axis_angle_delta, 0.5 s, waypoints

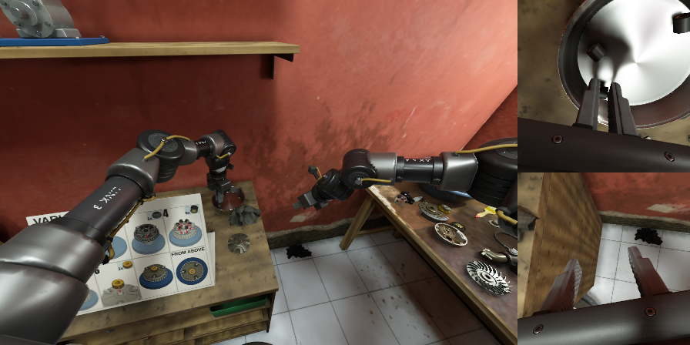R 607 -94 103, 39 31 -87, 63 -78 0, 55. L 640 264 36, -11 8 -99, -59 -81 0, 11. Base. Camera 135 12 621, 77 11 -63, 14 -99 0

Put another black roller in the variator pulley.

left position: -0.1 0.2 2.0; rotation: 0.02 0.04 1.00 0.5; gripper: 0.0
base: 0.0 0.0 0.0
